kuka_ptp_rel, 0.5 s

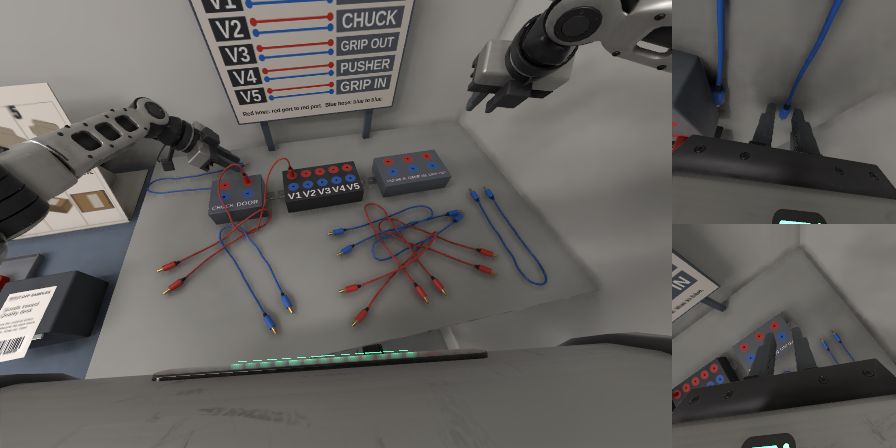R joints 98 64 -91 114 64 -80 -112, 509 -302 228, 55 -15 -82, -26 -97 0, 24. L joints 69 37 -81 47 113 -58 -78, 613 252 18, 25 -51 -83, 95 30 10, 23. Torso joints 421. Base. Head -3 57. Camera 109 -4 460, 54 -3 -84, -6 -100 0

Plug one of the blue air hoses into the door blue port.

R: PTP_REL {A1 0.01, A2 0.04, A3 0.00, A4 0.06, A5 0.00, A6 -0.01, A7 0.02}
L: PTP_REL {A1 0.60, A2 0.66, A3 0.06, A4 1.25, A5 -0.33, A6 -0.36, A7 0.96}
L: GRIP(0.0)
